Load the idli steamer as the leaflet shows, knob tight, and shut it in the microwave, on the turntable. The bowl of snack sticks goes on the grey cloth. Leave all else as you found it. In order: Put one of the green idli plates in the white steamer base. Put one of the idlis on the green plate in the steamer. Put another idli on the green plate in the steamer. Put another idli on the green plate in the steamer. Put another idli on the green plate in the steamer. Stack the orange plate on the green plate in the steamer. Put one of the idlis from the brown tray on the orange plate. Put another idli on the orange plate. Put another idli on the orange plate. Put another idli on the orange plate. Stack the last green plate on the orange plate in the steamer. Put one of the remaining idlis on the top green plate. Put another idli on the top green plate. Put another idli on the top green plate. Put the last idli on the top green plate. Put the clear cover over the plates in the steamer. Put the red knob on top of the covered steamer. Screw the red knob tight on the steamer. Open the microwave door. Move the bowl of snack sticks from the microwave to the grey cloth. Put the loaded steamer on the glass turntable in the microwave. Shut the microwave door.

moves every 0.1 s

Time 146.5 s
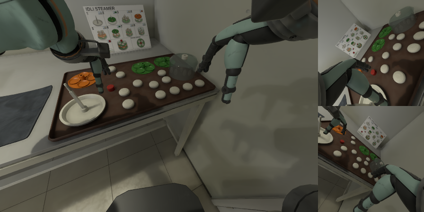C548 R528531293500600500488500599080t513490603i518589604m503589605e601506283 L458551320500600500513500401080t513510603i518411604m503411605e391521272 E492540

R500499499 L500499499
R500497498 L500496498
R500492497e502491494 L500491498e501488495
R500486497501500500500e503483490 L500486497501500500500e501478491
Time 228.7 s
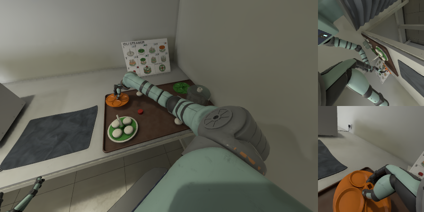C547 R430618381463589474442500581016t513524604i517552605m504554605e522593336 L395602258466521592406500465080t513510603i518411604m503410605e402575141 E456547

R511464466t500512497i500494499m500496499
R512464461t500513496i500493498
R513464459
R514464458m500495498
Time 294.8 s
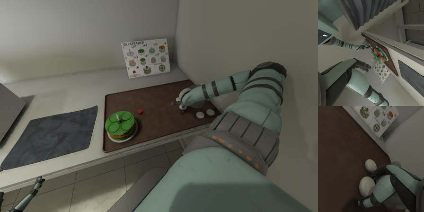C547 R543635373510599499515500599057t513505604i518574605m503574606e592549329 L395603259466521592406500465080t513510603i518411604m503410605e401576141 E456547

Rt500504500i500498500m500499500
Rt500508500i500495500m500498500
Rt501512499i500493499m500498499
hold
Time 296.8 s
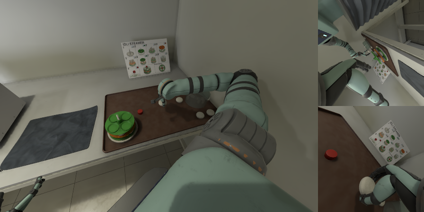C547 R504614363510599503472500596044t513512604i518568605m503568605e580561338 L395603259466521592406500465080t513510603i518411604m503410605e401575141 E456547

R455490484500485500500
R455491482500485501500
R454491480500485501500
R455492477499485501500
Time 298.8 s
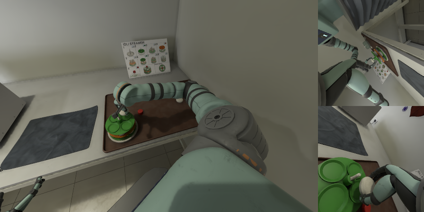C547 R455607340507599508425500566044t513512604i518568605m503568605e538579347 L395603258466521592406500465080t513510603i518411604m503410605e401575141 E456547

hold
hold
R502508500
R504516500
R503514500
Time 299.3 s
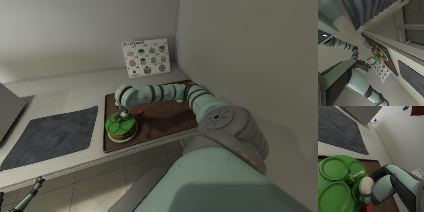C547 R455611340507599507425500566044t513512604i518568605m503568605e539581346 L395603259466521592406500465080t513510603i518411604m503410605e401575141 E456547

R502509500t500510499i499493500m501497500
R501505499t500503500i500498500m500499500
R501501499t500499500i500501500m500501500
Rt500499500i500501500
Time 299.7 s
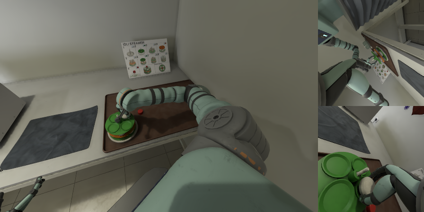C547 R455614340507599508425500566046t513510604i518569605m503569605e540583345 L395603259466521592406500465080t513510603i518411604m503410605e401575141 E456547

Rt500498500i500502500m500502500
Rt500498500i500502500m500503500
Rt500494500i500505500m500506500
Rt500494500i500505500
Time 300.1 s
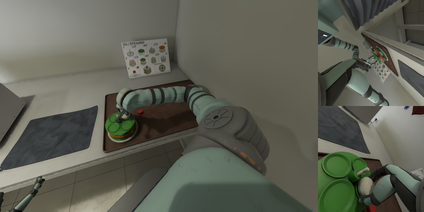C547 R455614340507599508425500566052t513508604i518572605m503572605e540582345 L395603258466521592406500465080t513510603i518411604m503410605e401575141 E456547

hold
hold
hold
R502497500
R502490499
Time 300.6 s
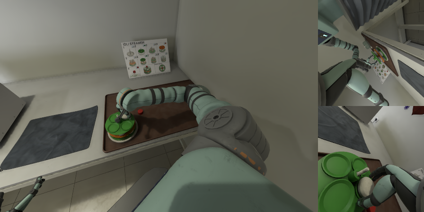C547 R455614340507599508425500566059t513503604i518576605m503575605e540582345 L395603259466521592406500465080t513510603i518411604m503410605e401576141 E456547

R503483499
R508482504500502500500
R516486510499506500500i500499500
R527493518499511501500
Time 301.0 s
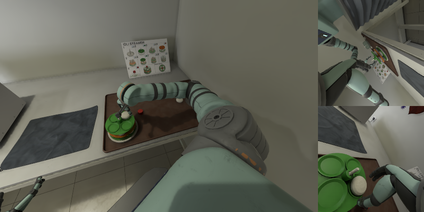C547 R459608342507600507428500570059t513503604i518576605m503575605e543578347 L395603259466521592406500465080t513510603i518411604m503410605e402575141 E456547

R538500524500514501500e535494498
R544504527499516501500
R545505529499517501500
R545506528500518501500
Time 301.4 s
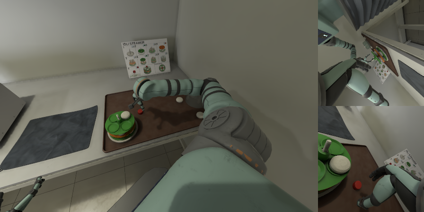C547 R474609352506600504444500583059t513503604i518575605m503575605e560573345 L395602258466521592406500465080t513510603i518411604m503410605e401575141 E456547

R544507526500518501500
R543506525499517501500
R544506526500517500500
R544507527500518500500
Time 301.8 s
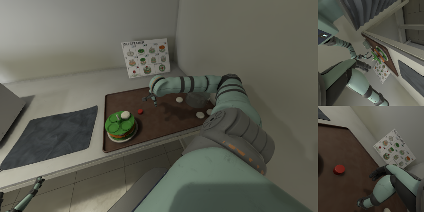C547 R496613365505600501471500596059t513503604i518575605m503575605e575566340 L395602259466521592406500465080t513510603i518411604m503410605e401575141 E456547

R544509527500518501500
R543511527500517501500
R542511527500517501500
R542510526501518501500
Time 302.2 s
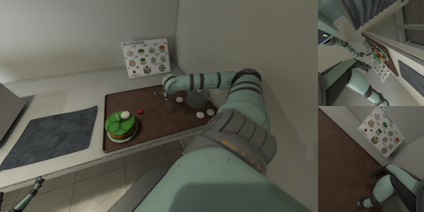C547 R515618377503600499498501600059t513503604i518575605m503575605e585558335 L395602259466521592406500465080t513510603i518411604m503410605e401575141 E456547

R543509524501517501500
R543510522500517501500
R541511521500517501500
R532510516501514500500
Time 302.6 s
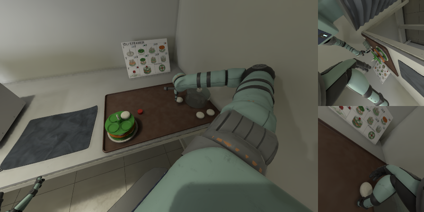C547 R533623388501600499524501597059t513503604i518575605m503575605e589552332 L395602259466521592406500465080t513510603i518411604m503410605e401575141 E456547

R522508510501510500500
R511505504501506500500
R503501501
R499499500500501500500
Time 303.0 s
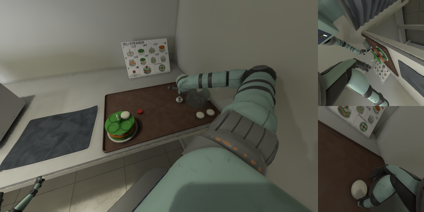C547 R539626391500600500534500594059t513503604i518575605m503575605e589553331 L395602258466521592406500465080t513510603i518411604m503410605e401575141 E456547

R499499499
hold
hold
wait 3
R499498499
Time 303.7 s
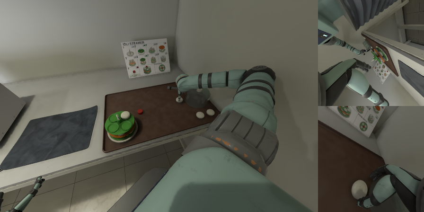C547 R539626391500600500534500594059t513503604i518575605m503575605e589553331 L395602258466521592406500465080t513510603i518411604m503410605e401575141 E456547

hold
hold
hold
R500510501
R500520502501501500500
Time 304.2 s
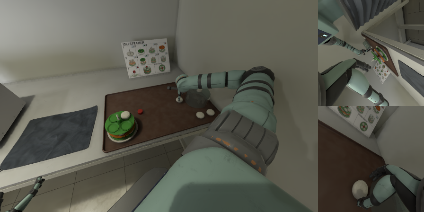C547 R539628391500600499534500594059t513503604i518575605m503575605e589556331 L395602259466521592406500465080t513510603i518411604m503410605e401575141 E456547

R500520501
R500514500t500501500
R500506500
R500501499
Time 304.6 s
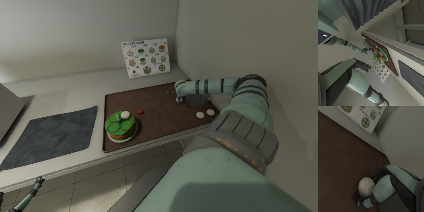C547 R539635392500600500535500594059t513503604i518575605m503575605e588562331 L395602258466521592406500465080t513510603i518411604m503410605e401575141 E456547

hold
Rt500503500i500497500m500497500
Rt500509500i500491500m500492500
Rt500502500i500499500m500498500
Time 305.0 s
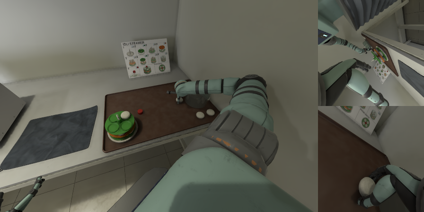C547 R539635392500600500535500594056t513505604i518573605m503574605e588562331 L395602259466521592406500465080t513510603i518411604m503410605e401575141 E456547

Rt500506500i499497500m500498500
Rt500510499i499494499m500497499
Rt501514498i500491499m500495499
Rt501511499
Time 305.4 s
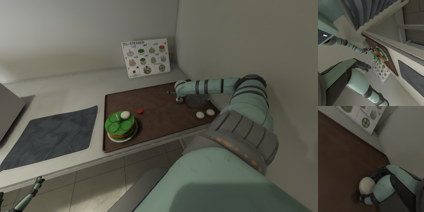C547 R539635392500600500535500594044t513512604i518569605m503569605e588562331 L395602258466521592406500465080t513510603i518411604m503410605e401575141 E456547

Rt501512499i500490500m500496500
Ri499490499
hold
hold
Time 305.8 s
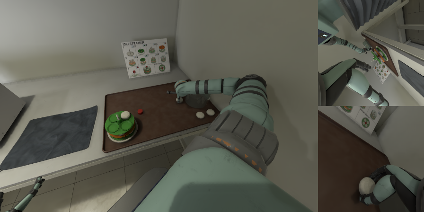C547 R539635392500600500535500594044t513511605i517568605m503568605e588562331 L395602258466521592406500465080t513510603i518411604m503410605e401575141 E456547

R498487499500499500500
R495476496500498500500
R485474488500494500500
R473476480500489499500
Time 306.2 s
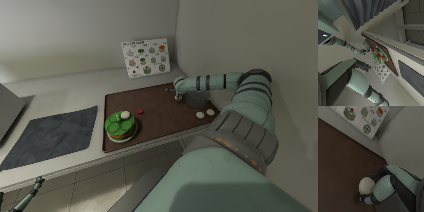C547 R535628389500600501531499595044t513511605i517568605m503568605e589557331 L395602258466521592406500465080t513510603i518411604m503410605e401575141 E456547

R464478476500486500500
R458480473499484500500
R457482471499483500500
R459483470500482500500
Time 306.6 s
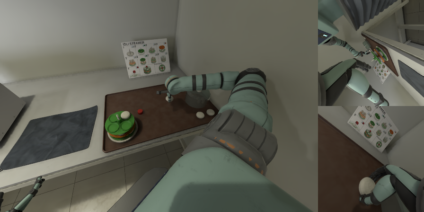C547 R516618376501600501504499600044t513511605i517568605m503568605e586557334 L395602259466521592406500465080t513510603i518411604m503410605e401575141 E456547

R459483469500482501500
R458483468499483501500
R459482467499483500500
R460481466500482500500
